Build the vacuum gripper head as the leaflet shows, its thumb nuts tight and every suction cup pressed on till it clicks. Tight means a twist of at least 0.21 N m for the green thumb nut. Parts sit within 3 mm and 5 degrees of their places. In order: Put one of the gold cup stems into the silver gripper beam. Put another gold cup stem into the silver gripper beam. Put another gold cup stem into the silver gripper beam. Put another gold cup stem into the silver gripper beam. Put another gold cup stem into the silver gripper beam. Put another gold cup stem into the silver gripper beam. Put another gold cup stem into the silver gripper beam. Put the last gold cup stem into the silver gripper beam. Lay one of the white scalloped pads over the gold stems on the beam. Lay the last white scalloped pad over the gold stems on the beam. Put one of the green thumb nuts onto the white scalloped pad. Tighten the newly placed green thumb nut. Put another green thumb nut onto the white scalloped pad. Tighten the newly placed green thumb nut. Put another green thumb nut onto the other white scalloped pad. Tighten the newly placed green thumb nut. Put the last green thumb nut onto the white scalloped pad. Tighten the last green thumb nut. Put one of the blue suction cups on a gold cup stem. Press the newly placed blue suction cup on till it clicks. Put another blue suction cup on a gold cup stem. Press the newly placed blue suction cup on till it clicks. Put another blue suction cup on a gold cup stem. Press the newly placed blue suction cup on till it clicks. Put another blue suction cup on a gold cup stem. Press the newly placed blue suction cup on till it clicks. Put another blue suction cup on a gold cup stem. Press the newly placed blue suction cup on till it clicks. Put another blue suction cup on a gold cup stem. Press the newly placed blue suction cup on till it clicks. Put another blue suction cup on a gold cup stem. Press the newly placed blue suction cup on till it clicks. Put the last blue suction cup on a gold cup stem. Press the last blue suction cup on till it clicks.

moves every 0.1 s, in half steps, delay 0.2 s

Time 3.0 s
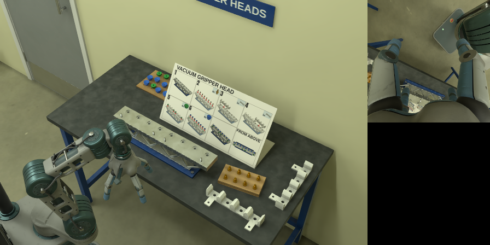C545 R438816485500600500439500579160t500407658i593500658m500593658r407500658e375774460

hold
B500500497
B500500488
B500500476
R500500498 B500500464
B500500454
B500500445
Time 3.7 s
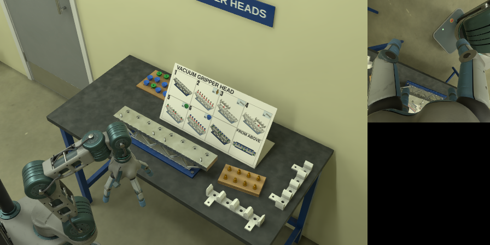C545 R439816481500600500442500582160t500407658i593500658m500593658r407500658e374774459

B500500437
B500500431
B500500427
R500500498 B500500424
B500500422
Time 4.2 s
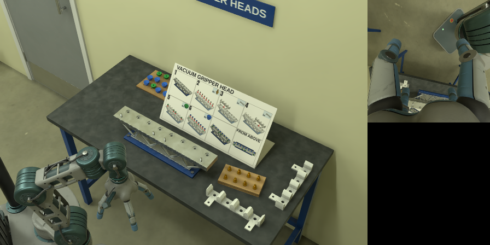C545 R437816458500600500462500593160t500407658i593500658m500593658r407500658e370774452

B500500423
B500500426
B500500430
B500500436
R500500502 B500500444
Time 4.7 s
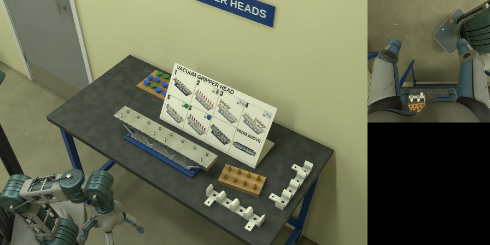C545 R428816432500600500490500600160t500407658i593500658m500593658r407500658e362774445

B500500453
B500500463
B500500475
B500500486
R502500502 B502500496
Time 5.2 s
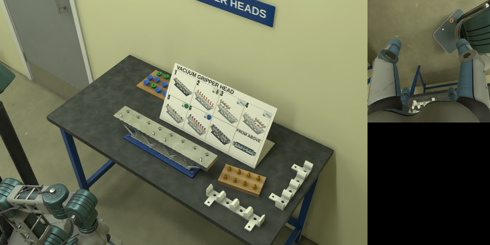C545 R419816417500600500509500600160t500407658i593500658m500593658r407500658e355774442

B508500500
B517500501
B527500501
B536500501
B545500500
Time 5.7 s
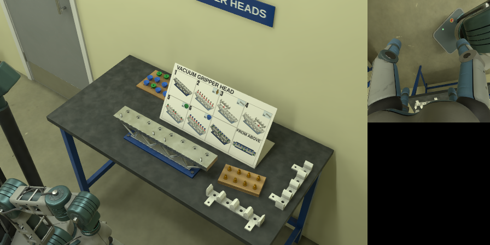C545 R423816416500600500510500599160t500407658i593500658m500593658r407500658e358774441

B552500500
B558500500
B562500500
B565500500
B568500500
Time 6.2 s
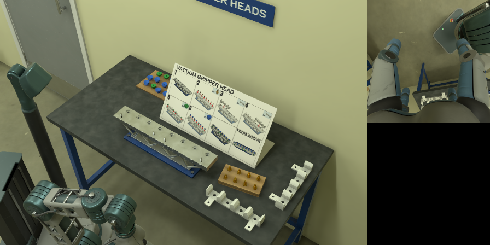C545 R450816413500600500510500599160t500407658i593500658m500593658r407500658e383774439

B569500500
B567500500
B564500500
B560500500
B556500500
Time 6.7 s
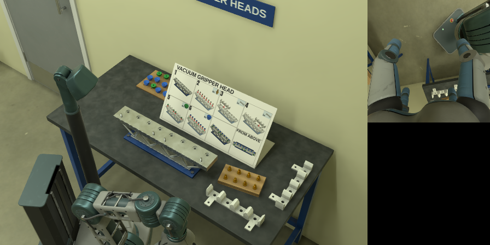C545 R484816409500600500510500599160t500407658i593500658m500593658r407500658e420774435

B549500500
B541500500
B533500500
B524500500
B514500500
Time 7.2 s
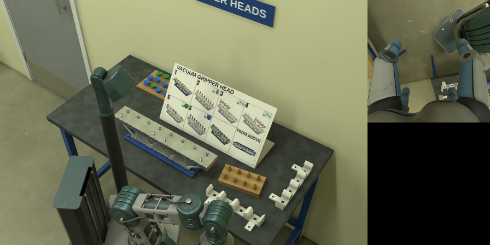C545 R514816406500600500510500599160t500407658i593500658m500593658r407500658e449774432

hold
B500500502
B499500505
B500500508
B500500511
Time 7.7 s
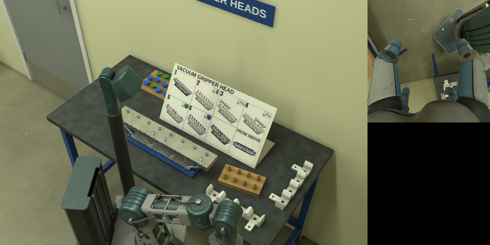C545 R519816406500600500510500599160t500407658i593500658m500593658r407500658e456774431

B500500514
B500500516
B500500516
B500500516
B500500516
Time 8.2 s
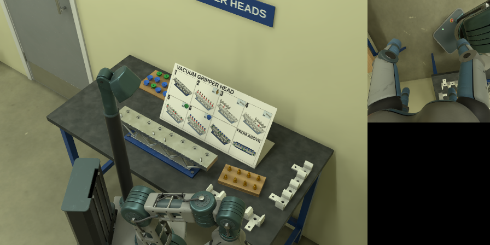C545 R522816410500600500505500600160t500407658i593500658m500593658r407500658e457774432

B500500515
B500500514
B500500512
B500500509
B500500506
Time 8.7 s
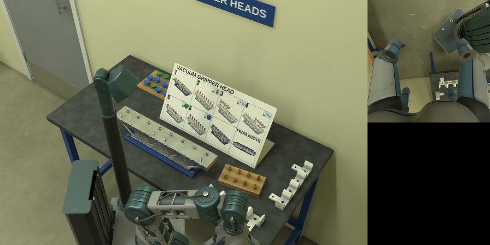C545 R525816414500600500500500600160t500407658i593500658m500593658r407500658e459774433

B500500503
hold
hold
hold
hold
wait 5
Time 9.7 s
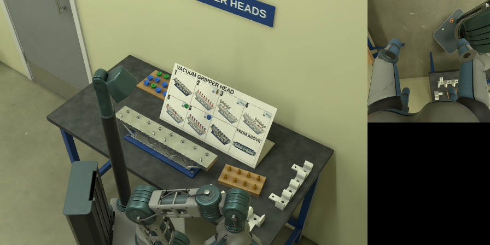C545 R526816416500600500498500600160t500407658i593500658m500593658r407500658e460774433

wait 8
R500498500
R500490500e500490500
R500474500e500474500
R500458500e500460500
R500450500e502456500
R500448500e504456501
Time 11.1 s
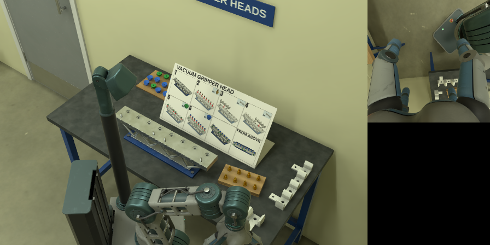C545 R526812415500600500498500600160t500407658i593500658m500593658r407500658e460772433

R500454500e502458500
R500468500e496458499
R500486500e496472499
hold
hold
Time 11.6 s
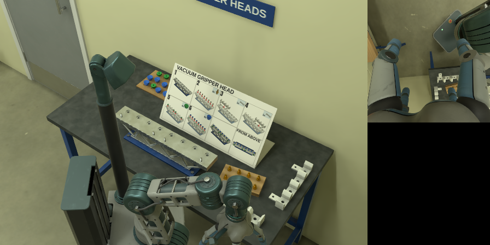C545 R526801415500600500498500600160t500407658i593500658m500593658r407500658e460760433

hold
hold
hold
B500500503
B500500514
B500500529
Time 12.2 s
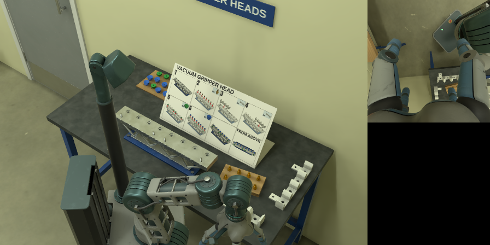C545 R526801415500600500498500600160t500407658i593500658m500593658r407500658e460759433

R502498502 B500500545
B500500556
R500500502 B500500565
R500500502 B500500569
B500500572
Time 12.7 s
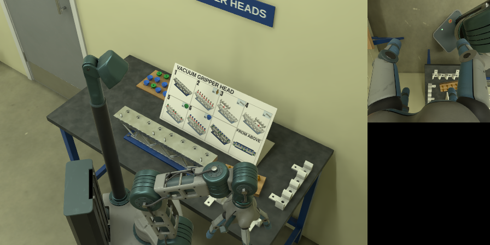C545 R532801428500600500483500599160t500407658i593500658m500593658r407500658e464759435

B500500570
B500500566
B500500558
B500500547
B500500533
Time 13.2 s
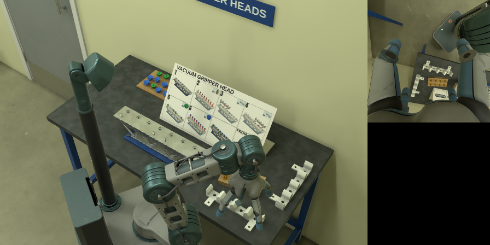C545 R539801453500600500458500591160t500407658i593500658m500593658r407500658e471759442

R500500498 B500500518
B501500509
R500500498 B502500514
B505500529
R500500502 B508500546
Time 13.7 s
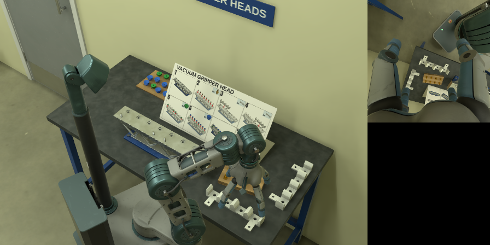C545 R540801462500600500450500587160t500407658i593500658m500593658r407500658e474759445

B510501558
B511501566
R500500502 B512501568
B512501566
B511501560
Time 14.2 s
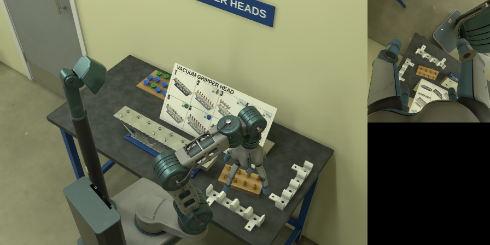C545 R543801484500600500434500575160t500407658i593500658m500593658r407500658e480759453

B509500549
B506500535
B503500519
R501500496
hold
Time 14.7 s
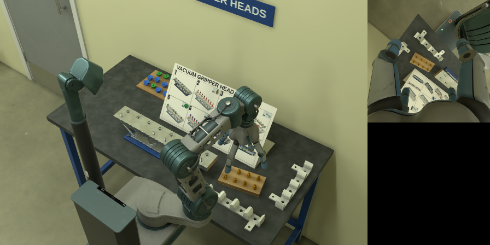C545 R541801505500600500421500561160t500407658i593500658m500593658r407500658e486759464

hold
hold
hold
Ri502500499r498500499
Ri510500495r490500495
Ri519500490r481500490
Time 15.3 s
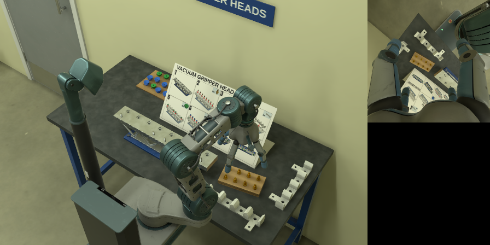C545 R542801505500600500421500561160t500407658i593500658m500593658r407500658e486759465

Ri519500490r481500490
Ri520500487r480500487
Ri514500490r486500490
hold
Ri506500495r494500495
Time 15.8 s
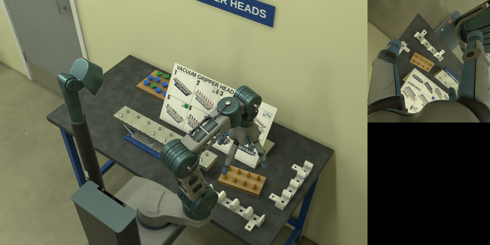C545 R542801505500600500421500561160t500407658i616500645m500593658r384500645e486759465

hold
R500504502500504500500t500502501i502500498m500497501r498500498
R501510504500510500500t500506502i499500501m500491503r501500501
R504516509500520500500t500505500i500500499m500496500r500500499
R506524511500528500500t500503499m500497499
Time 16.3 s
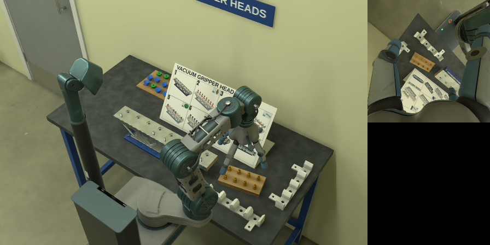C545 R542802505500600500422500563160t500408658i624500638m500592658r376500639e486759465

R506528513500534500500t500501498i501500499r499500499
R506532513500536500500t500503499m500498499
R507532516500536500500t500505501m500497501
R507532516500536500500t500509502i497500503m500487503r503500503
R507532516500536500500t500505500i500500501m500496500r500500501
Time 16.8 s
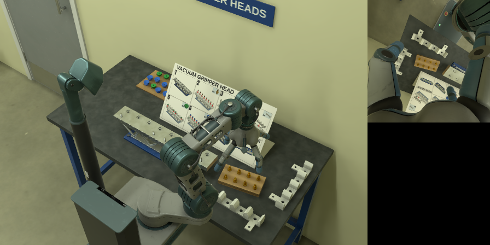C545 R543809509500600500442500582153t500414657i624500638m500587658r376500638e487759466

R505534515500536498500t500509499m500492499
R507532516500538498500t500508499m500494498
R507532516500538500500t500509500i501500499m500492499r499500499
R507532516500536500500t500510500m500490499
R505532515500536500500t500504500m500491500
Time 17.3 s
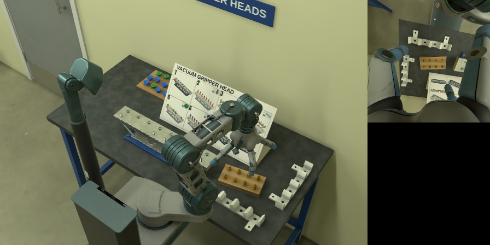C545 R545818513500600500473500596130t500427658i624500638m500575658r376500638e488759469

R505530515500536500500t500509500m500489500
R507530516500536500500t500504500m500495500
R507532516502536498500t500501500m500498500
R507532516502536498500t500508499i498500502m500487499r502500502
R507532516500536500500t500504500i500500499m500496500r500500499
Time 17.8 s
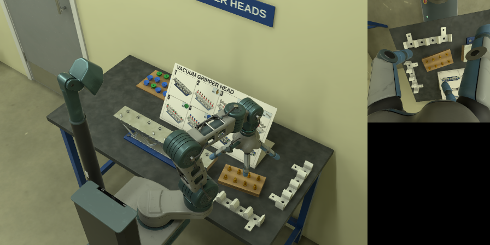C545 R547826517500600499507501600107t500437658i624500638m500563658r376500638e489759474

R507532516500538500500t500511500m500490500
R507532516500538500500t500507499i499500500m500490499r501500500
R505530515500536500500t500504500i500500499m500496500r500500499
R505532515500536500500t500511500m500489500
R507532516500536498500t500506500i500500501m500492499r500500501
